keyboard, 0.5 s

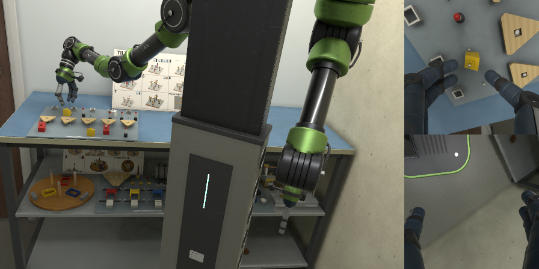R 395 750 1001, 7 98 19, 35 -21 91, 126, tips 0 -75 146, 12 74 147, -12 74 147. L -538 580 1456, 0 100 0, -32 0 -95, 36, tips 0 27 146, 12 -26 147, -12 -26 147. Base. Camera 1509, 5 42 91, 99 -12 0

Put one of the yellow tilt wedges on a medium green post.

L> d1 f36
